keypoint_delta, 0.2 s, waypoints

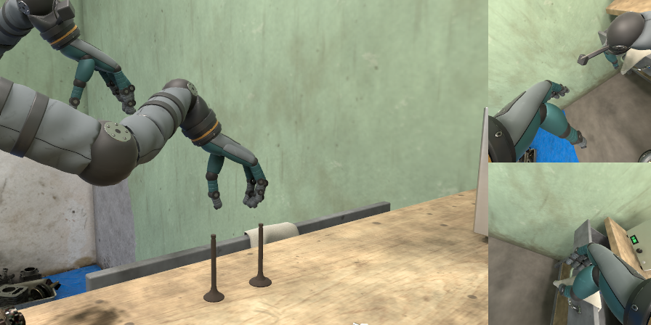R -20 237 895, 0 100 0, 92 0 38, 45, tips 15 17 124, 21 77 125, 4 77 125, -13 77 122, -27 80 110. L -272 70 947, 0 100 0, -80 0 -60, 96, tips 15 12 123, 21 -106 124, 4 -106 125, -13 -107 122, -28 -104 102. Camera 1123, 0 18 98, 100 0 0

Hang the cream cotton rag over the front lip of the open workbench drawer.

R495452502495499497505500501t500496500i500504500m500503500r500504500l500505500 L500500500
